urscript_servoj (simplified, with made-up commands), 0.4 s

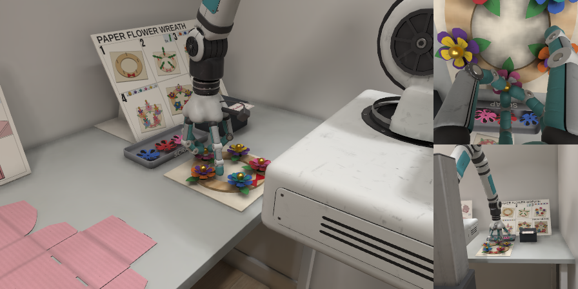R joints 15 37 118 0 26 -56, 499 -118 33, 0 0 -100, 76 65 0, 9, tips 0 -13 132, 90 -29 145, 8 10 133, -7 10 133, -89 -29 145. Torso joints 705. Base. Camera 16 496 442, 53 -72 -45, -80 -60 3
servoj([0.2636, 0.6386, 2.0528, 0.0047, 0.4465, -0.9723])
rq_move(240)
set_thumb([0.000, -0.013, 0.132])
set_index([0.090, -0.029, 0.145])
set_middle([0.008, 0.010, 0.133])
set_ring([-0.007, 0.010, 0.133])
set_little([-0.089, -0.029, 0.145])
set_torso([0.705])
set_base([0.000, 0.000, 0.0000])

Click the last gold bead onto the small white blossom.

servoj([0.2634, 0.6393, 2.0545, 0.0067, 0.4445, -0.9744])
rq_move(227)
set_thumb([0.000, -0.018, 0.132])
set_index([0.089, -0.029, 0.145])
set_middle([0.011, 0.014, 0.133])
set_ring([-0.010, 0.014, 0.133])
